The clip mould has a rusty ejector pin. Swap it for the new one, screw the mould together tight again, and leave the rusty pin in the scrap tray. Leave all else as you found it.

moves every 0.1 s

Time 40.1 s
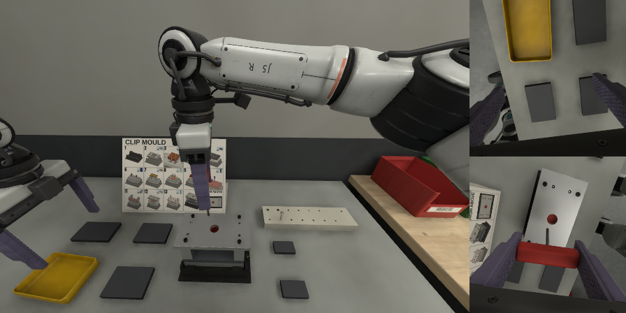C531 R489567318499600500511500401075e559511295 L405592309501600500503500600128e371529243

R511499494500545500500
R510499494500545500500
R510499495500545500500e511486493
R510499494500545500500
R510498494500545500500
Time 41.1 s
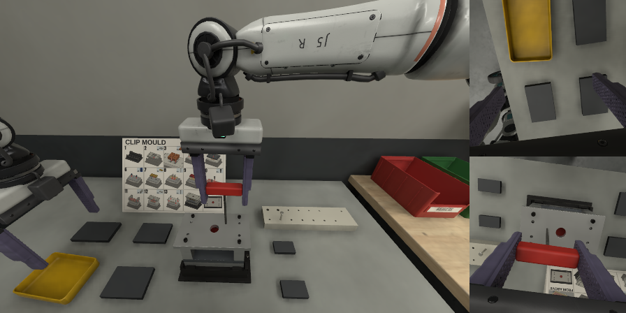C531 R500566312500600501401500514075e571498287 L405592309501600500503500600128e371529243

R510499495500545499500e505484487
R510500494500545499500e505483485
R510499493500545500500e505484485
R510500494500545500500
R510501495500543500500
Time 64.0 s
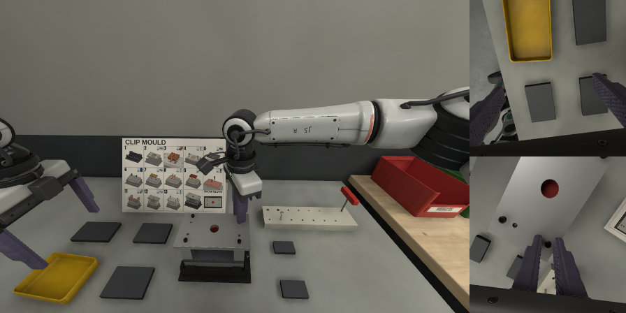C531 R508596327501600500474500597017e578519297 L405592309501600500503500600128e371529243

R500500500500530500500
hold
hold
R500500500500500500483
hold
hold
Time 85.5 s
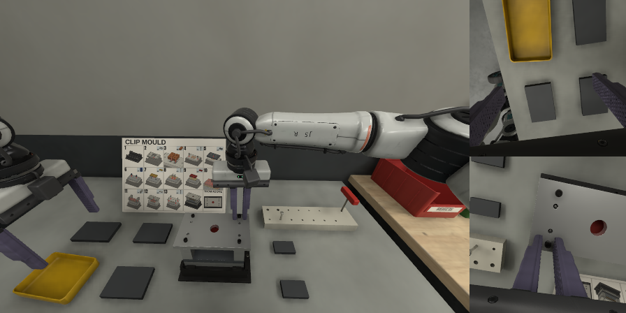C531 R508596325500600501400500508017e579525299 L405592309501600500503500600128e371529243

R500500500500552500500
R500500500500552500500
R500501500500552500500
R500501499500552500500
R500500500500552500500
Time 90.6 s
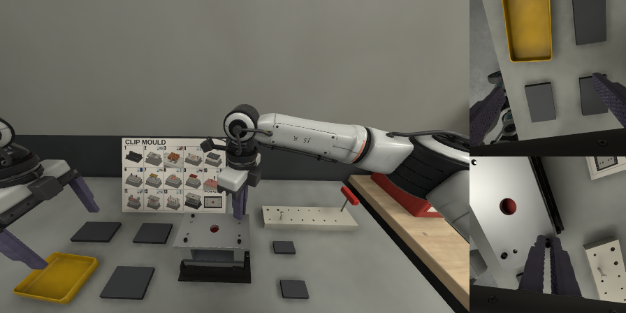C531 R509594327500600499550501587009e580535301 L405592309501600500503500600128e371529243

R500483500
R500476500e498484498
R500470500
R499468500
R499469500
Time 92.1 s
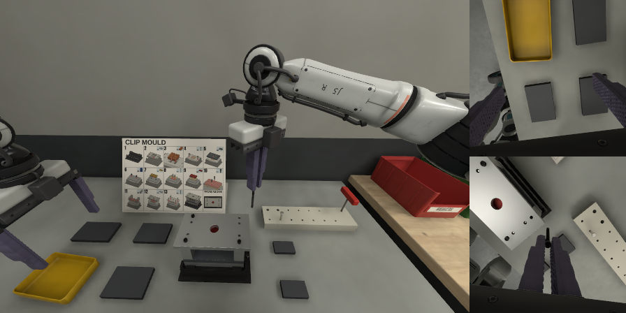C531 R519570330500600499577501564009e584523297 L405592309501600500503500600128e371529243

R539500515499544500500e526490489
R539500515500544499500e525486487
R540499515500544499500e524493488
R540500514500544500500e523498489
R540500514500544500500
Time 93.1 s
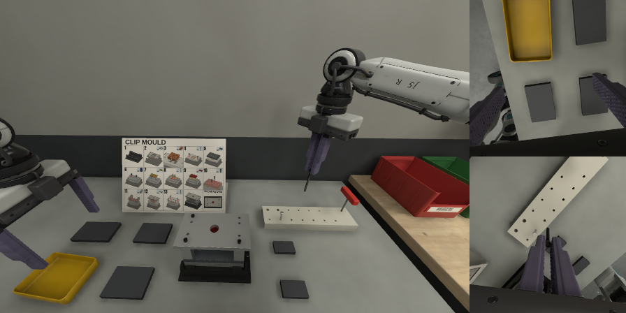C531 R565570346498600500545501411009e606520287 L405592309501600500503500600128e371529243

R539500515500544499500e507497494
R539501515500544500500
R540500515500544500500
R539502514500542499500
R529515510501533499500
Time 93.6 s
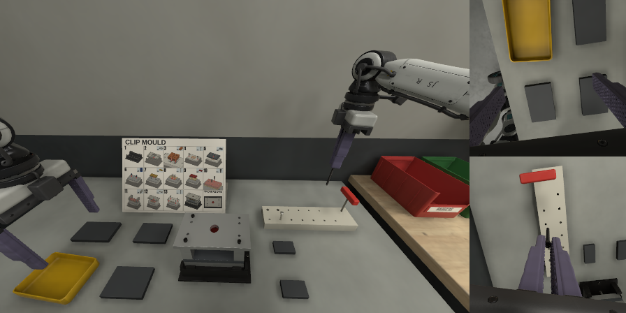C531 R586571353499600500465500406009e609520285 L405592309501600500503500600128e371529243

R518529507501522499500
R509540504500511499500
R502546502500503500500
R499544501
R501538500
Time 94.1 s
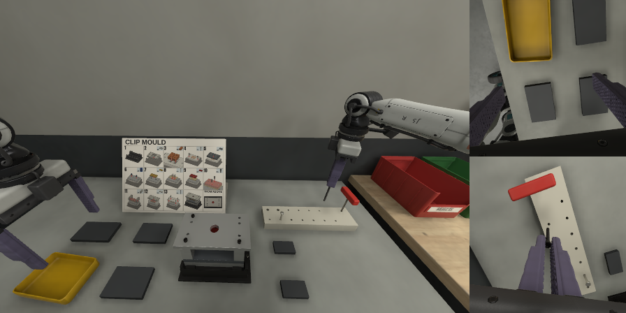C531 R589594355500600501452500412009e613529285 L405592309501600500503500600128e371529243

R500528499
R499519499
R500509500
hold
R500500500
hold
R500501500
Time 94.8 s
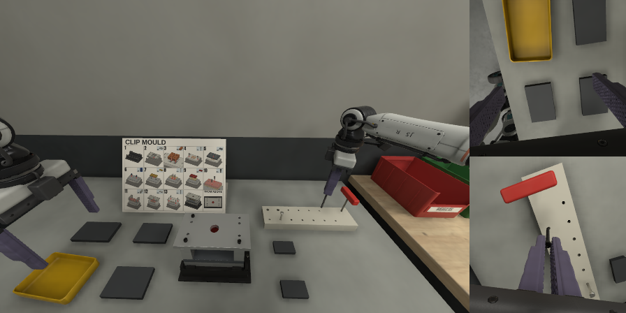C531 R589601355500600501452501412009e614533285 L405592309501600500503500600128e371529243

R498504499
R496508498
R498509499
R500507499
R500505499
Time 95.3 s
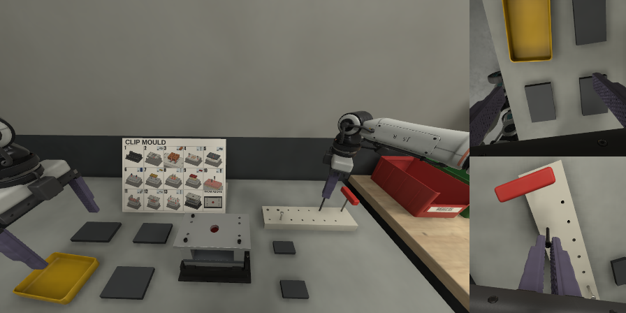C531 R588604354500600501452501412009e614534285 L405592309501600500503500600128e371529243

R499504500
R499504500
R499505500
R500507500
R501508500
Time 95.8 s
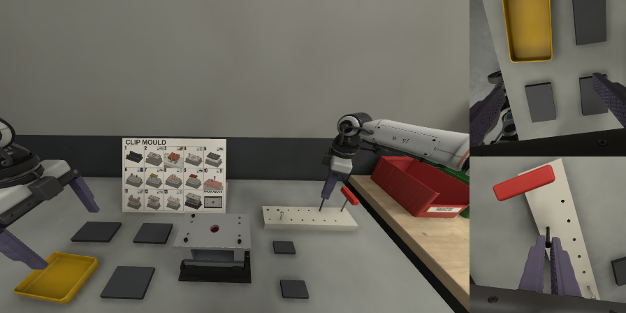C531 R588605354500600502452501412009e614535285 L405592309501600500503500600128e371529243

R501508499
hold
hold
R502503499
R502499499
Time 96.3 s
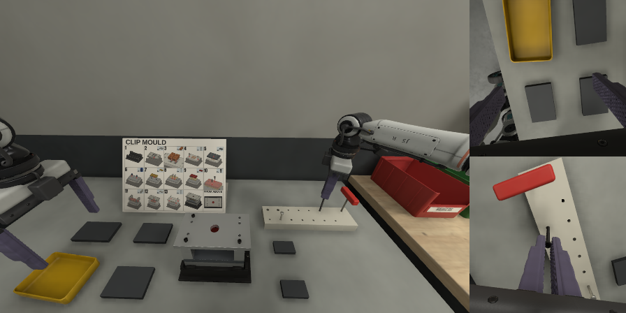C531 R588605354499600501452501412009e614535285 L405592309501600500503500600128e371529243

R502498498
R503498498
R502500498
R501502499
R500503500
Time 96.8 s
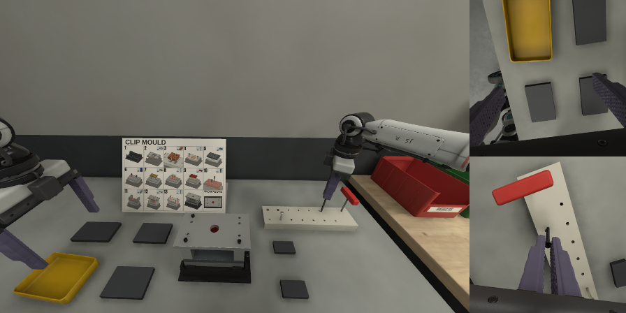C531 R589605353500600501452501412009e615535284 L405592309501600500503500600128e371529243

R500503500
R500505500
R500507500
hold
hold
R501502499
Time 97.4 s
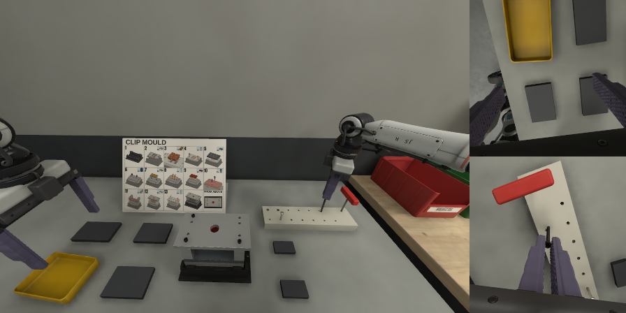C531 R589605354499600501452501412009e615535284 L405592309501600500503500600128e371529243

R501498499
R500498501
R498498503
R498500502
R499502501
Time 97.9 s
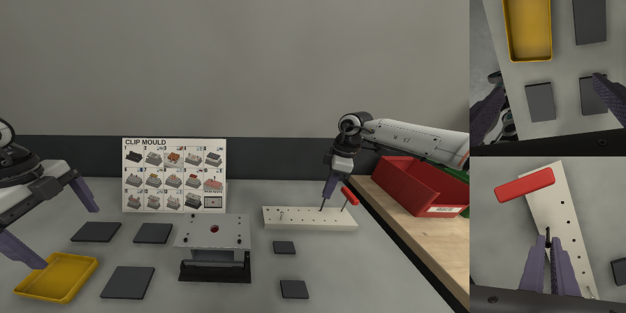C531 R588605354500600501452500412009e614534285 L405592309501600500503500600128e371529243

R500503500
R500504500
R500505500
R500507500
hold
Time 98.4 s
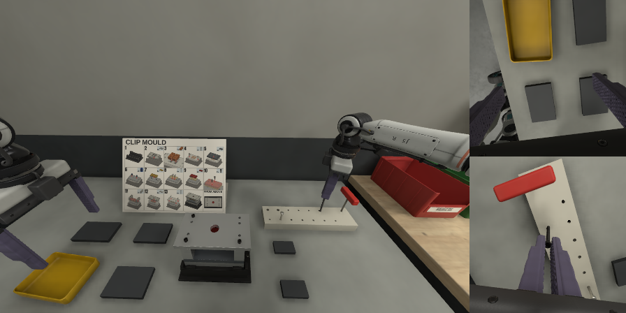C531 R588605354499600501452501412009e614535285 L405592309501600500503500600128e371529243

hold
R502499499
R502492498
R501487498
R500487498
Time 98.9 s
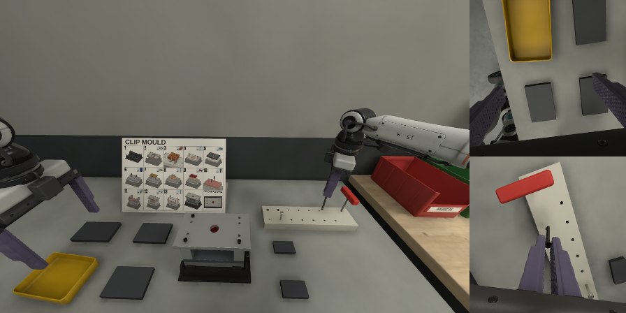C531 R588602353500600501452501412009e615534284 L405592309501600499503500600128e371529243

R500492500
hold
R500500500
hold
hold
hold
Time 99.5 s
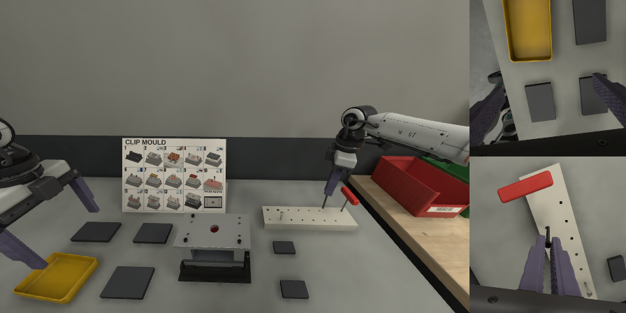C531 R588600353500600501452501412009e615533284 L405592309501600500503500600128e371529243

R498503503
R495506505
R496507504
R499507502
R501506500
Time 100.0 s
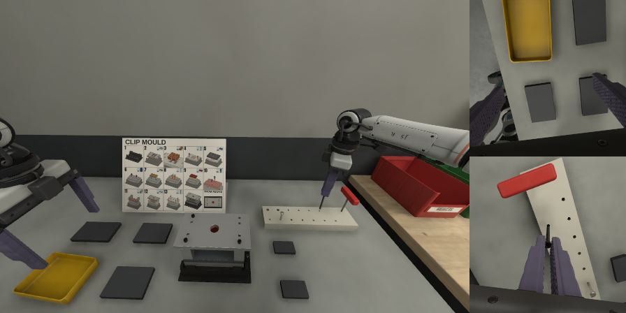C531 R587603355500600501452500412009e613534286 L405592309501600500503500600128e371529243

R501505499
R500505499
R500504500
R500503501
R499503501
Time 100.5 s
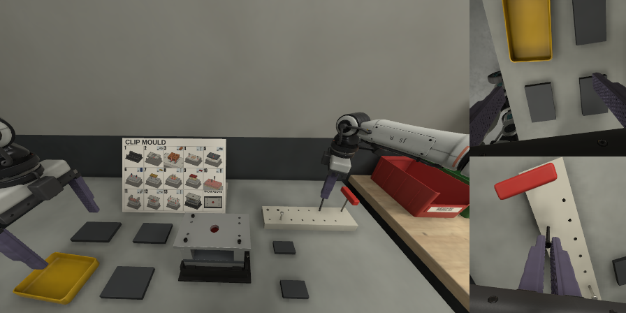C531 R587605355500600501452500412009e613535286 L405592309501600500503500600128e371529243

R500504500
R501504500
hold
hold
hold
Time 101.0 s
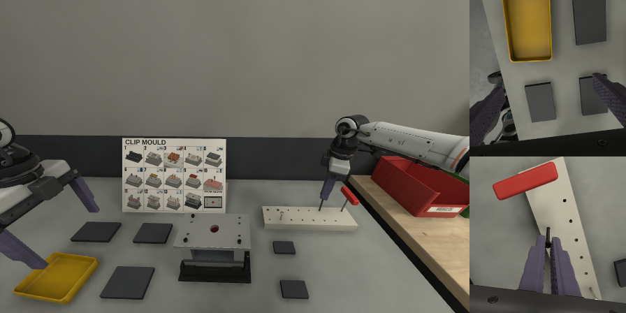C531 R587607355500600501452501412009e613536286 L405592309501600500503500600128e371529243

R500506499
R501512499
R501513499
R501510499500500500514
R501505500500500500511
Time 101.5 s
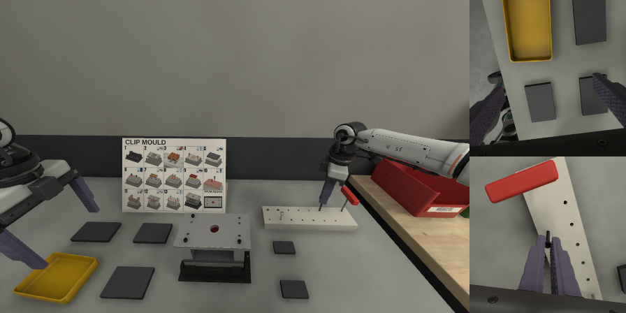C531 R588612354499600501452500412009e614538285 L405592309501600500503500600128e371529243

hold
hold
hold
hold
hold
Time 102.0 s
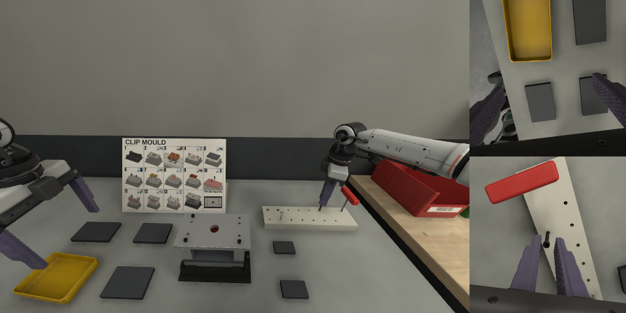C531 R588612355499600501452500412020e614538286 L405592309501600500503500600128e371529243

hold
hold
R498486500
R494474498500502500505
R478474492501512500500
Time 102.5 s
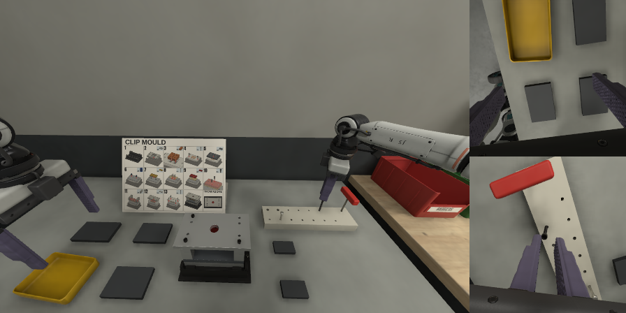C531 R585605354499600501449501414020e614536285 L405592309501600500503500600128e371529243

R462482485500523500500e497487500
R453487481499528500500e493485502
R451489480499529500497e490488505
R450488479500529500500
R450487479500528501500
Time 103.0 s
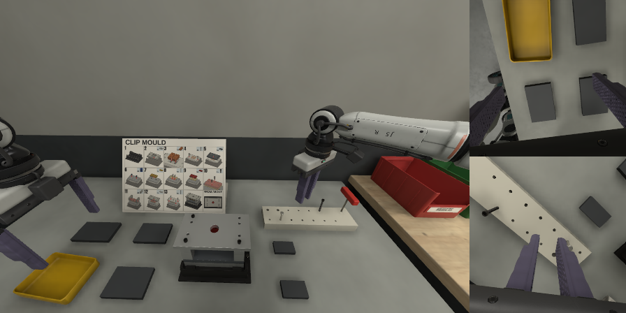C531 R559598343500600502413501451025e610529287 L405592309501600500503500600128e371529243

R451488479500528501500
R452490480499529500500
R452490480499529500500
R452491480500529501500
R451492480500529501500e472486508
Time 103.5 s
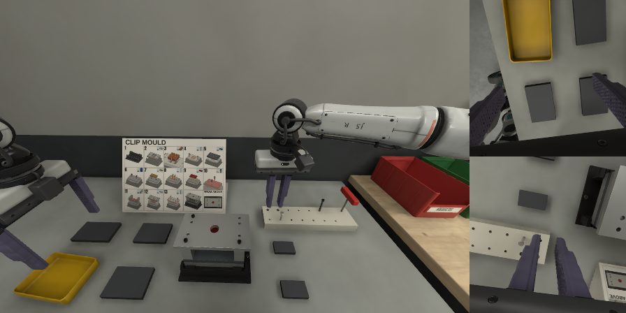C531 R532592333501600501400501504022e598523293 L405592309501600499503500600128e371529243

R451492480500528500500
R450492479500528500500
R450492478500529501500
R452492479500529501500
R452492479499528501500
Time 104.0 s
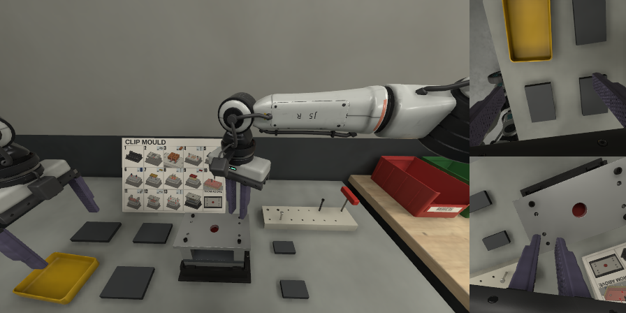C531 R504587322501600501417501555022e578516296 L405592309501600500503500600128e371529243

R452492479499528501500
R452492479500529500500
R452492479500529500500
R453495480500527501500
R464508486500520501500
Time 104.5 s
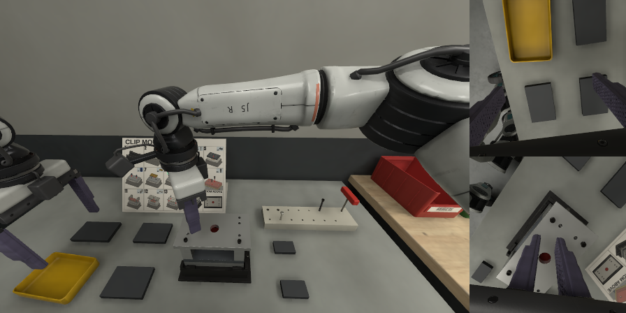C531 R478584311501600500455501590022e554511294 L405592309501600500503500600128e371529243

R478521492500513501500
R490523497500507501500
R497519499
R500511500
hold
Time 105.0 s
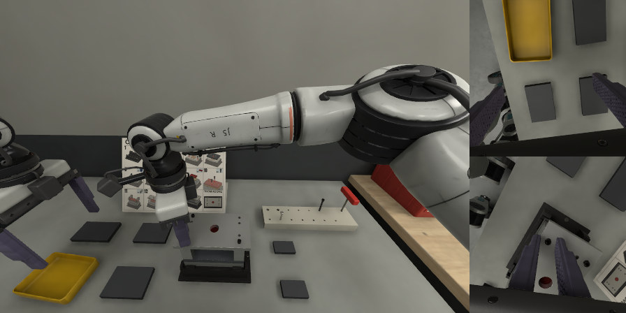C531 R474594309501600500464501593022e548514294 L405592309501600500503500600128e371529243

hold
hold
R500505500500503500500
R500510499500506500478
R500508499500505500500
hold
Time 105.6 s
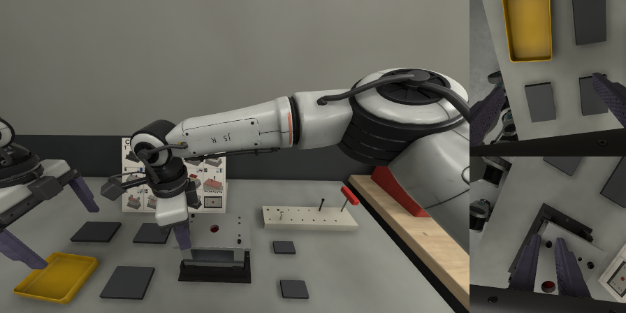C531 R474596309501600500469501595021e548515295 L405592309501600500503500600128e371529243

hold
hold
hold
R501500500500496499500
R501500500500477499500
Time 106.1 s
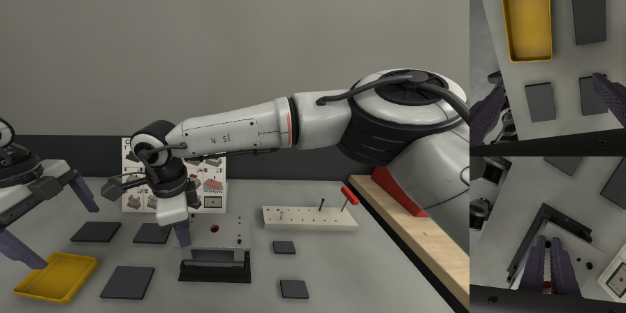C531 R474596309501600500467501594009e548515295 L405592309501600500503500600128e371529243

R501500500500458500500
R501500500500450500500
R501500500500448500500
R501500500500448500500
R501501500500448500500
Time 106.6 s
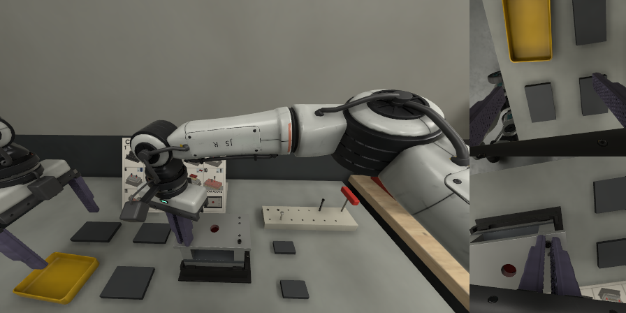C531 R474596309501600501403501523009e549520297 L405592309501600500503500600128e371529243

R501501500500448500500
R501500500500448500500
R501501500500447500500
R500501500500447500500
R500501500500448499500
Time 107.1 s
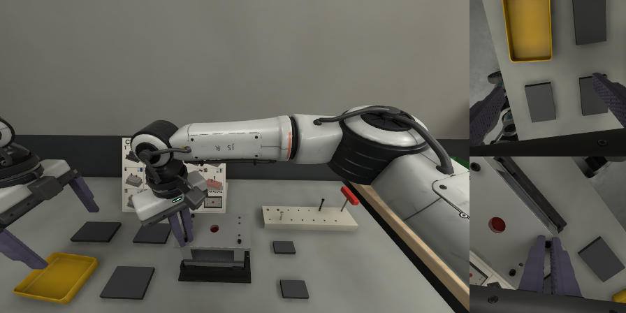C531 R475596308499600501429501430009e550525298 L405592309501600500503500600128e371529243

R501501500500448499500
R501501500500448500500
R500501500500448500500
R500501500500448500500
R500501500499448500500
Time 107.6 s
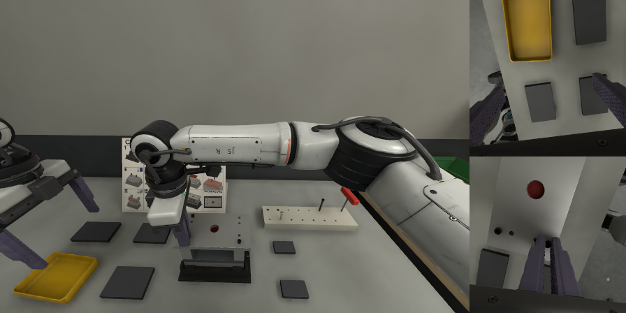C531 R475596308499600501511501401009e550529299 L405592309501600500503500600128e371529243

R500501500499448500500
R500500500500448500500
R500501500500447500500
R500501500500447500500
R500501501500448500500
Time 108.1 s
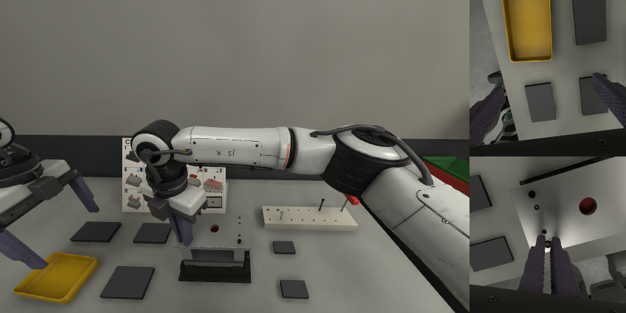C531 R476596309499600499594501465009e550532300 L405592309501600500503500600128e371529243

R500501501500448500500
R500501500500448500500
R500501500501448500500
R500501500501448500500
R500500500500448500500
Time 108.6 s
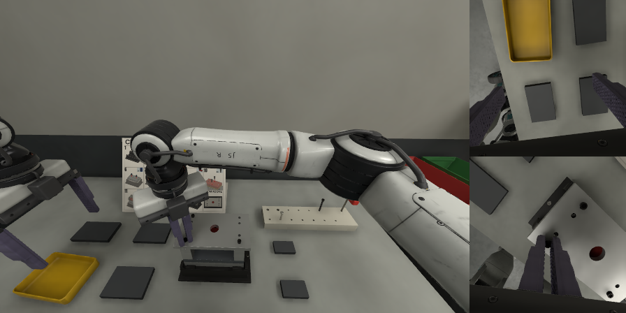C531 R475596310500600499580501560009e550534300 L405592309501600500503500600128e371529243

R500500500500448499500
R500500500500451499514
R500500500500470500508
R500500500500490500500
hold
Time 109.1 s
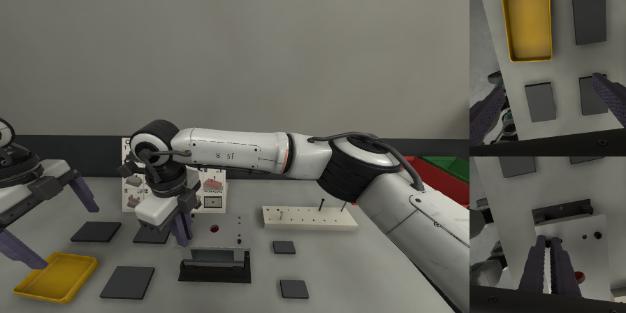C531 R475596310501600499535501594012e549535300 L405592309501600500503500600128e371529243

R500500500500500500500
hold
hold
hold
R500500500500522500500
R500500500500544500500
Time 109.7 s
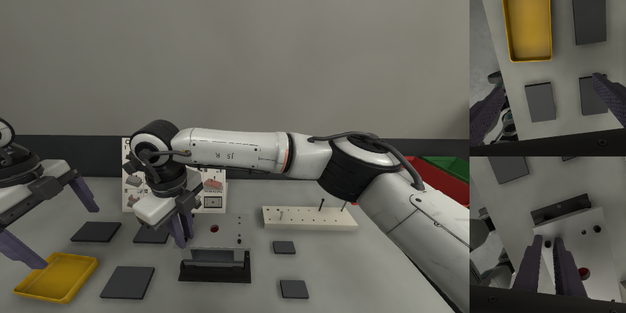C531 R475596310501600499556501583017e549535300 L405592309501600500503500600128e371529243

R500500500500552500500
R500501500500552500500
R500501500500552500500
R500500500500552500500e501493499
R500499500500552500500
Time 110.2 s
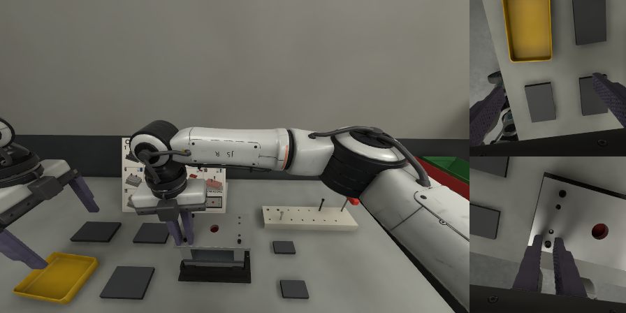C531 R476596309500600499600500498017e549532300 L405592309501600500503500600128e371529243

R500500501500553500500
R500500500500553500500
R500500500500552500500
R500501500500552501500
R500501500500552501500
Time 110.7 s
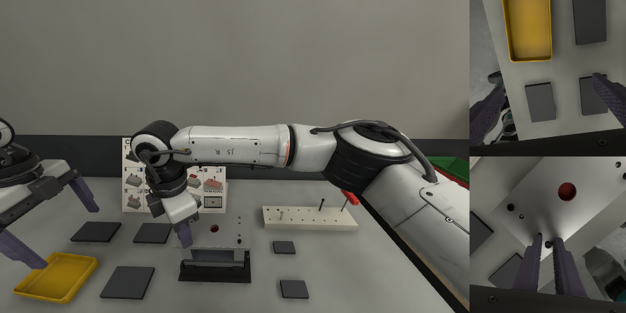C531 R476597308499600500552501415017e550530299 L405592309501600500503500600128e371529243

R500500499500552500500
R500500499500552500500
R500500500500552500500
R501500501500552500500
R500500501500552500500
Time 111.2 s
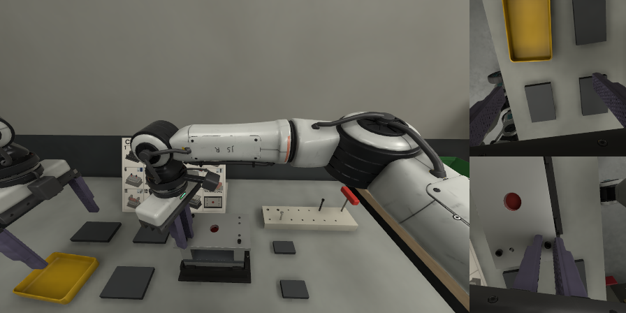C531 R475596308499600501457501410017e550527299 L405592309501600500503500600128e371529243

R500500500500552500500
R500500500500552500500
R500500500500552500500
R500500500500552500500
R500500499500552500500
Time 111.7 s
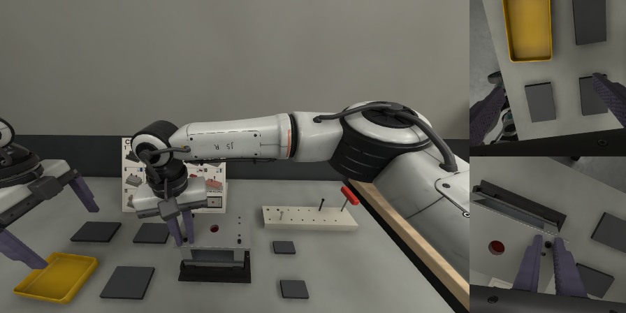C531 R474597308500600501401501488017e549524298 L405592309501600500503500600128e371529243

R500500500500552500500e498487496
R500500500500552500500
R500500500500552500500
R500500500500552500500
R500500500500553500500
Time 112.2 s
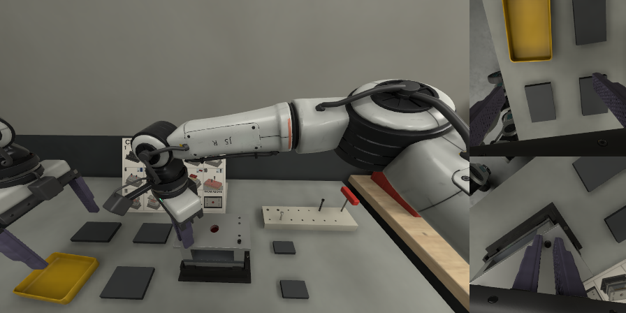C531 R474597309501600500429500570017e548518296 L405592309501600500503500600128e371529243

R499500500500549500500
R500500500500530500500
R500500500
hold
R500500500500500500483
hold
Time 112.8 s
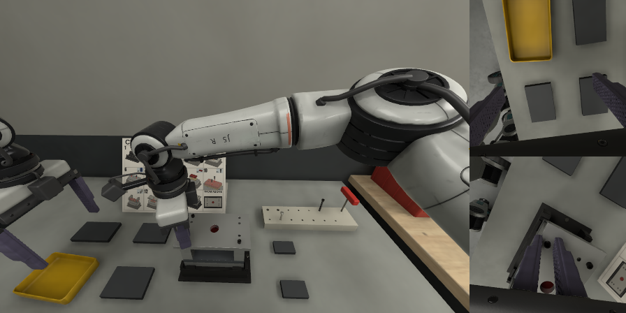C531 R474597310501600500468500595017e548515295 L405592309501600500503500600128e371529243

hold
hold
R500500500500496500500
R500500500500478500500
R500500500500458500500
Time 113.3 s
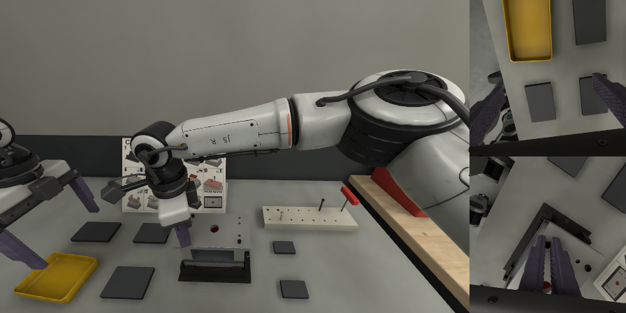C531 R474597309501600500455500589009e548516295 L405592309501600500503500600128e371529243

R500500500500449500500
R500500500500448500500
R500500500500448500500
R500500500500448500500
R500500500500448500500
